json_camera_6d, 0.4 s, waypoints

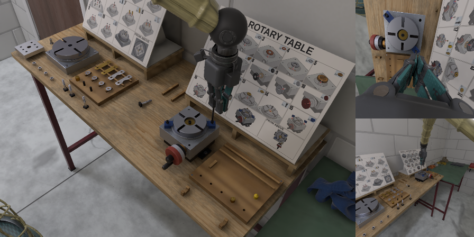R 112 -42 893, 0 70 71, 83 -40 40, 4. Base. Camera 1650, 0 -70 -71
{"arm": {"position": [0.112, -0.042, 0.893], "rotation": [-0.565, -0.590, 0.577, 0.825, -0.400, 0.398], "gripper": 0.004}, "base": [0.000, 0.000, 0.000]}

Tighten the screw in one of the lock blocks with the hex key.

{"arm": {"position": [0.109, -0.041, 0.893], "rotation": [-0.429, -0.644, 0.633, 0.903, -0.303, 0.304], "gripper": 0.000}, "base": [0.000, 0.000, 0.000]}
